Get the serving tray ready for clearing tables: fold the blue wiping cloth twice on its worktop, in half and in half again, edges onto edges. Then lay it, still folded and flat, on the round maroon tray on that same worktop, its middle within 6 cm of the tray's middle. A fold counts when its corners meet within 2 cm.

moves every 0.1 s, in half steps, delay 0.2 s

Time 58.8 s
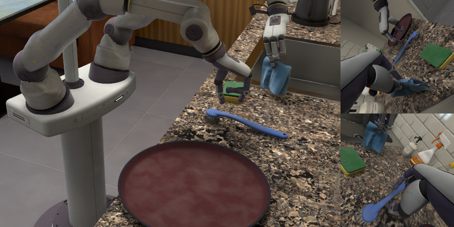C530 R548648530502600495599499510018t516523637i525579638m505536599r489531588 L587640577525595481537509593000t517458638i523444638m505464593r489472570

Lm500502495
hold
Lm500502495
hold
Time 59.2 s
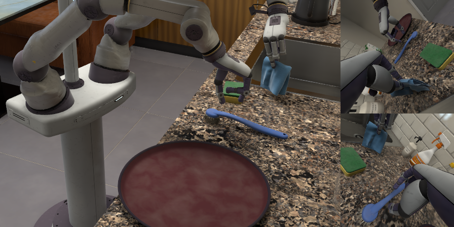C530 R548648530502600495599499510018t516523637i525579638m505536599r489531588 L587640577525595481537509593000t517458638i523444638m505465592r489472570

hold
R495500495498498500500 L497502496502500500500m500502495
R486498488498494500500 L495504493
R474494474496486499500 L492510485504500497500
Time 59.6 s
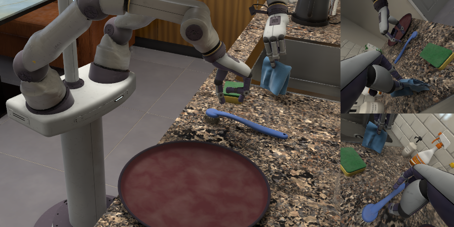C530 R547648529502600495599499511018t516523637i525579638m506536599r489531588 L587640577525595481537509593000t517458638i523444638m506465591r489472570

R460492462493476497500 L487514478505500495500m500501495
R455494458493472497500 L481518466509500495500
R460494464493474497500 L476520459511500492500
R467496469493474497500 L473522454513500492500m500501495
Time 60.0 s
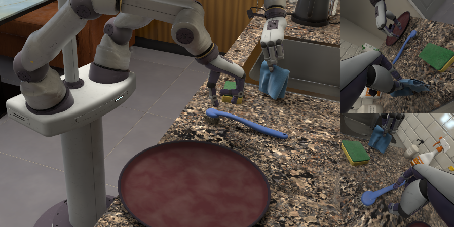C530 R541646523504600491597498523018t516523637i525579638m506536599r489531588 L585642573527595484537505593000t516458638i523444638m506465590r489472570

R472496476495476497500 L471522454513500492500
R474498478496476499500 L470526452513500492500m500501495
R477496481495478497500 L471524454513500492500m500501495
R484498486498486498500 L473526456513500492500m500501495
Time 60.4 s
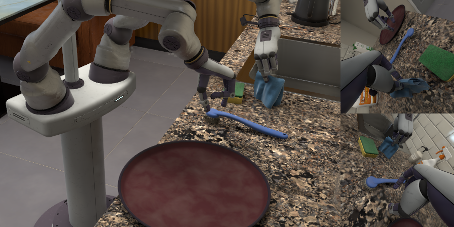C530 R534646516509599488591497542018t516523637i525579638m505536599r489531588 L579648564532595494537494593000t516458638i523444638m506465589r489472570

R491500493498494500500 L473528456515500490500m500501495
R495500497 L473532457517500489500m500501495
R498500498 L473532457517500489500m500501495
L478534461517500489500m500501495
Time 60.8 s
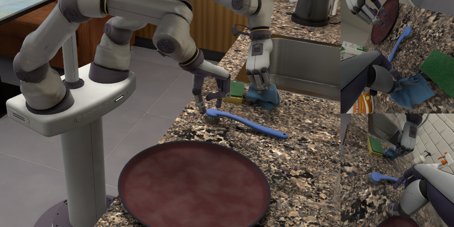C530 R531645514511598487587497550018t516523637i525579638m505536599r489531588 L573653554538592504536481591000t516458638i523444638m505465587r489472570

L478534463517500489500t505463483m500501495
L484528472513500490500
L487524478511500492500m500501495
L492514487
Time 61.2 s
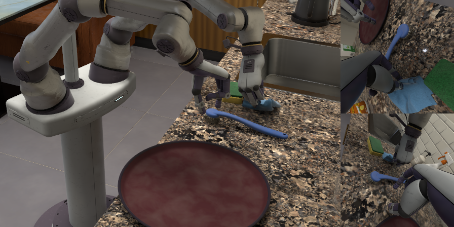C530 R531645514511598486587497550018t516523637i525579638m506536599r489531588 L569661546545588515534468588000t515457638i523445638m505466585r489472570

L497506494502500498500
L500500500
hold
hold
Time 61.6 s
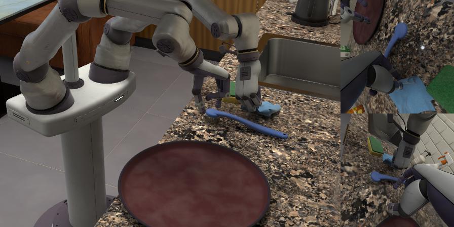C530 R531645514511598487587497550018t516523637i525579638m505536599r489531588 L567663544547586518533463587000t515457638i523445638m505466584r489472570

L500500498
L497498496t505470487i498526486m500501498r500500502
L495498495498500502500t503489495i500505497m500500506r500499509
L495496493496500503500t501507499i501489500m500498513r500498515
L495494491494500503500t501512499i501484501m500500510r500497515
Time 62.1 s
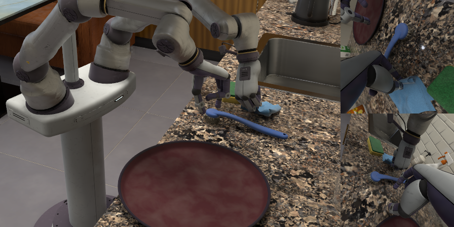C530 R531645514511598487587497550018t516523637i525579638m506536599r489531588 L567663544547586518533463587000t515457638i523445638m505466584r489472571

L494492489493500505500t501515499i502484499m500499508
L494492489489500508500t499509500i501491500m500499505
L495492491487500508500i500499499m500498504
L495488493485500508500t500499500
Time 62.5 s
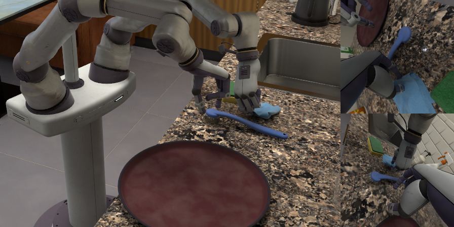C530 R531645514511598487587497550018t516523637i525579638m505536599r489531588 L566662542545588515534468588002t517466637i524430639m505466594r489470587

L495486493485500510500t500499500i500502500
L497486496489498508500
L502488500493492507500
L502484502493484509500
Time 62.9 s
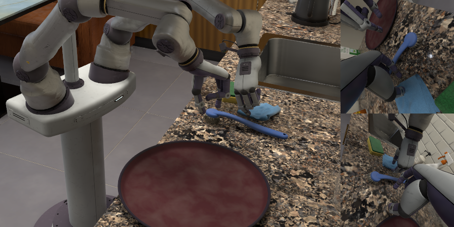C530 R531645514511598487587497550018t516523637i525579638m505536599r489531588 L564659539539592505536479591006t517469636i524429638m505464598r489469588

L505480503492478513500
L507480507492472513500
L512486512492468513500
L513488516493466509500
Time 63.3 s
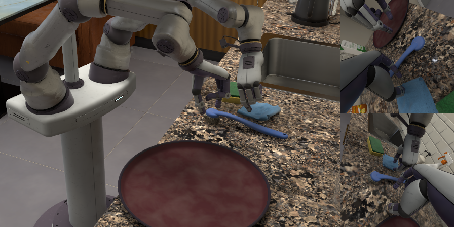C530 R531645514511598487587497550018t516523637i525579638m506536599r489531588 L564656540532595504527487595006t517469637i524429638m505464598r489469588

L513494518495464507500
L511498519495464507500
L515498520495464507500
L515498520495464507500
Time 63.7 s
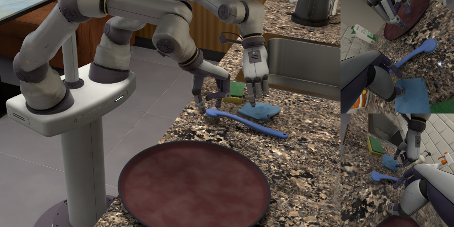C530 R531645514511598487587497550018t516523637i525579638m505536599r489531588 L567654543523597506502493600006t517469637i524429638m506464598r489469588

L513500518495464507500
L513498520495464507500
L513500520497464507500
L515500520497464505500
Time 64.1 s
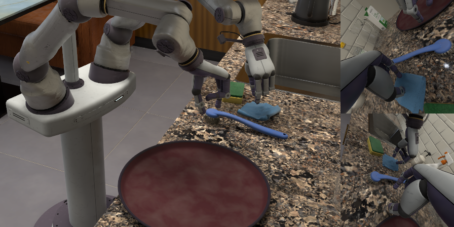C530 R531645514511598487587497550018t516523637i525579638m505536599r489531588 L569653547515599507475497597006t517469637i524429638m506464598r489469588

L513502520495464505500
L513500520495464507500
L513502520495464507500
L513504520495464505500
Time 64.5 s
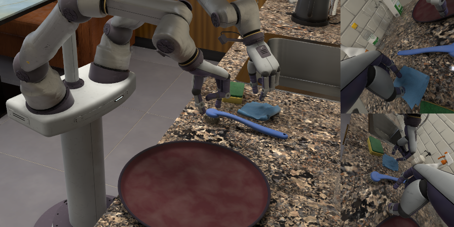C530 R531645514511598487587497550018t516523637i525579638m505536599r489531588 L572654552509599507450498587006t517469637i524429638m505464598r489469588

L513504520493466505500
L513504518492466503500
L511506521492464503500
L511506521491464505500
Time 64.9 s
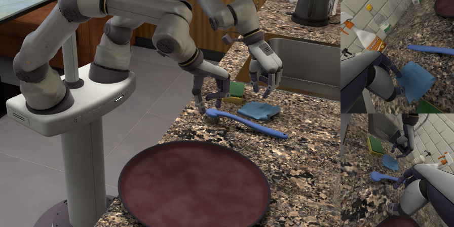C530 R531645514511598487587497550018t516523637i525579638m505536599r489531588 L575654556502600504429498570006t517469637i524429638m506464598r489469588

L513506520491464505500
L511508519492464503500
L511508519492464503500
L511508517493466505500
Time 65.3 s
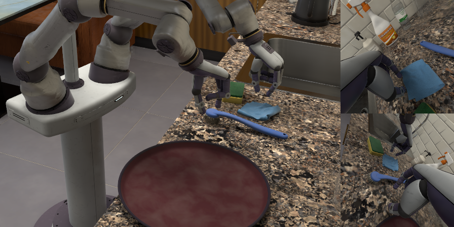C530 R531645514511598487587497550018t516523637i525579638m505536599r489531588 L577655560498600498413499549006t517469637i524429638m505464598r489469588

L508506515495470505500
L506504511496480503500
L503502508498488500500
L503502504498494500500
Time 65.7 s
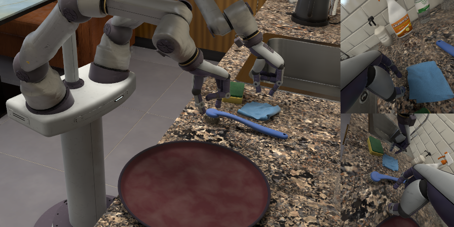C530 R531645514511598487587497550018t516523637i525579638m505536599r489531588 L579657564496600492403498526006t517469637i524429638m505464598r489469588

hold
hold
hold
L496502499502496500500t500499500i500501500
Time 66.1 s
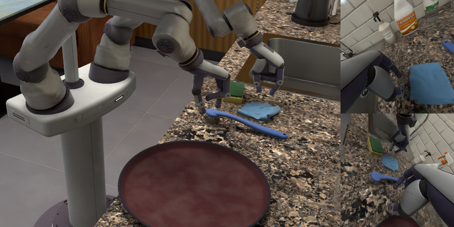C530 R531645514511598487587497550018t516523637i525579638m505536599r489531588 L580657565496599490402498520006t517469637i524429638m505464598r489469588

L491504497502492500500t500492499i499508498m500501498r500501498
L483506496504488499500t500499500i500502500m500499500r500501500
L475508498504482497500t500492498i499508498m500501497r500501497
L473512496506480497500t499503501i500496501m500499501r500500501
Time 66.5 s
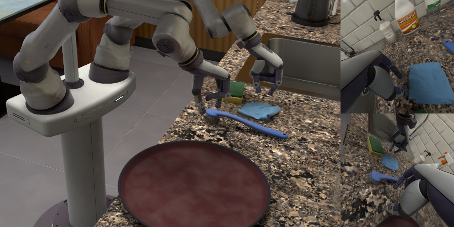C530 R531645514511598487587497550018t516523637i525579638m505536599r489531588 L579658565497600491401498516000t517465636i524433637m506464598r489470587

L477512497506480499500t500502501
L477514495506486499500t500504501r500499502
L481516497
L483518496504498499500
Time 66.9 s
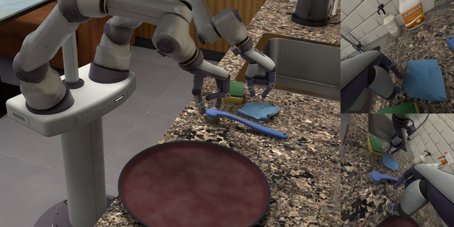C530 R531645514511598487587497550018t516523637i525579638m506536599r489531588 L573660564499600494400499501003t516466637i524431638m505464598r489470588

L488516498
L492510499
L498504500
hold
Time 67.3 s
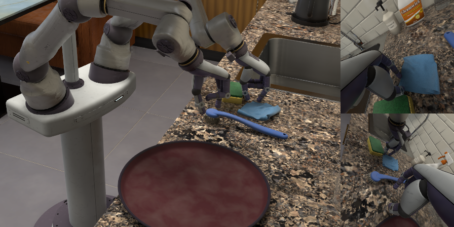C530 R531645514511598487587497550018t516523637i525579638m505536599r489531588 L570664563500600497400500500004t517467637i524430638m506463598r489469588

hold
L502506500
L502514498
L500516498
L500514500
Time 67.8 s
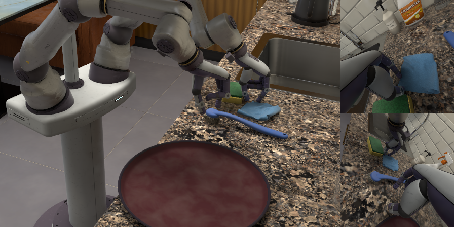C530 R531645514511598487587497550018t516523637i525579638m505536599r489531588 L570664563500600496400500500004t517467637i524430638m506463598r489469588

L500514500
hold
hold
L502512502502516502500t500495500i500502501
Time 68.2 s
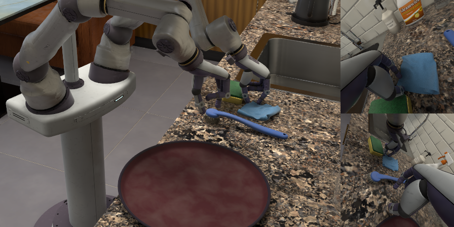C530 R531645514511598487587497550018t516523637i525579638m506536599r489531588 L571666563500600496400500500003t517467637i524432637m505463598r489469588

L507512503502532502500
L507510503500536502500i500503501
L505510503500532502500t500494499i500505499r500500499
L502510502500520502500t501483495i499515494m500502495r500501495
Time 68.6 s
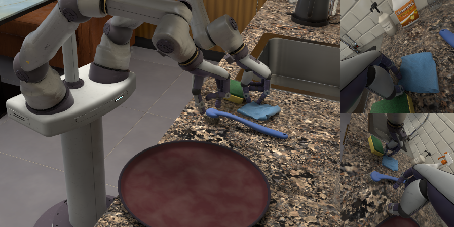C530 R531645514511598487587497550018t516523637i525579638m506536599r489531588 L571666563500600497401500511000t517464637i524434638m506463598r489469588

Lt502477492i498521491
Lt501485495i499512495m500502495r500501495
Lt500492497i500505498m500502495r500501495
Lt500495499i500501500m500502495r500501495
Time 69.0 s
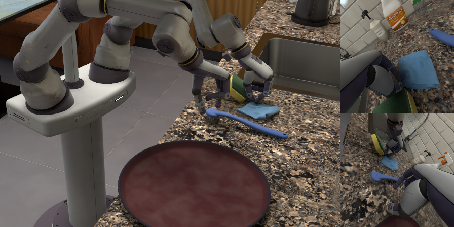C530 R531645514511598487587497550018t516523637i525579638m505536599r489531588 L572666563499600496403500526000t518456635i523445635m505464596r489470584

Lt499497499i500500501m500501496r500501496
L498502500t499500500i500497501m500501498r500500501
L498498500t499506501i501492502m500500502r500499506
L498494500t499509501i501489502r500498509
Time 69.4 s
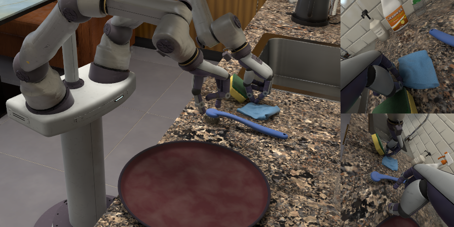C530 R531645514511598487587497550018t516523637i525579638m506536599r489531588 L572666563499600496403500526000t518456635i523444635m505464594r489471579

L498494500t498509501i501489502m500499503
L496494501t498508501r500499504
L496494501t498505501i500498501m500500503
L496492501
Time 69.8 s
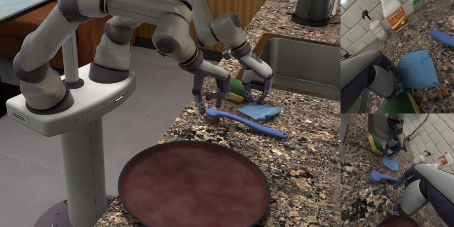C530 R531645514511598487587497550018t516523637i525579638m506536599r489531588 L572665564499600497403500526000t517464636i524434638m505464596r489470587

L498492500t500499500i500501500m500500501
L500490500
L504488499
L508482499
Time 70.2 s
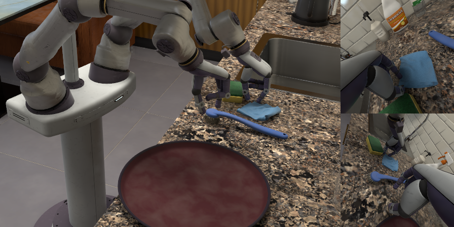C530 R531645514511598487587497550018t516523637i525579638m506536599r489531588 L571664564499600497403500526004t516468637i524432639m505464599r489469588

L514478498
L516476496
L516478496
L510486497
